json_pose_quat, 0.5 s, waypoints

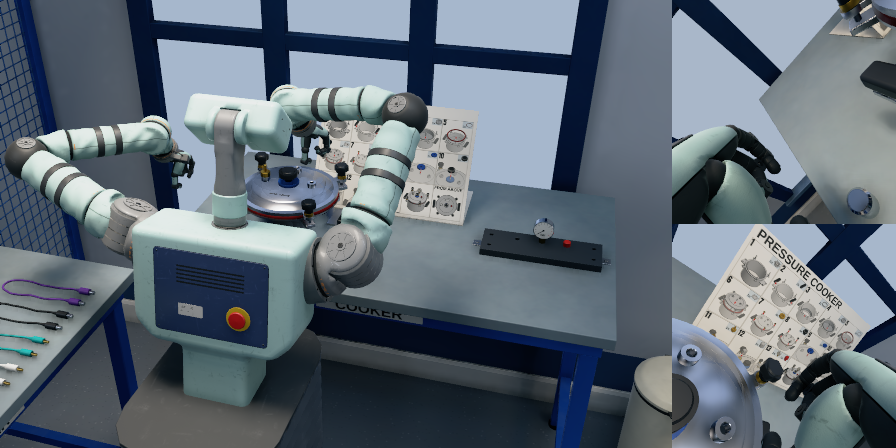R 495 -28 1094, 1 1 -100, 90 -43 0, 19, tips 13 17 91, 14 62 91, 5 36 63. L 495 328 980, -1 0 -100, -100 -1 1, 27, tips 13 -12 91, 13 -67 91, 5 -36 62. Base. Camera -1067 -563 1924, 82 25 -52, 29 -96 -1
{"right": {"position": [0.495, -0.028, 1.094], "rotation": [0.001, -0.847, -0.532, -0.004], "gripper": 0.019, "thumb": [0.013, 0.017, 0.091], "index": [0.014, 0.062, 0.091], "middle": [0.005, 0.036, 0.063]}, "left": {"position": [0.495, 0.328, 0.980], "rotation": [0.002, 0.709, -0.705, -0.003], "gripper": 0.027, "thumb": [0.013, -0.012, 0.091], "index": [0.013, -0.067, 0.091], "middle": [0.005, -0.036, 0.062]}, "base": [0.000, 0.000, 0.000]}

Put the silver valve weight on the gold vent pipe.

{"right": {"position": [0.496, -0.147, 1.122], "rotation": [0.001, -0.804, -0.594, 0.002], "middle": [0.005, 0.037, 0.063]}, "left": {"position": [0.503, 0.307, 0.911], "rotation": [0.004, 0.707, -0.707, -0.003], "thumb": [0.013, -0.013, 0.091], "index": [0.013, -0.066, 0.091]}}
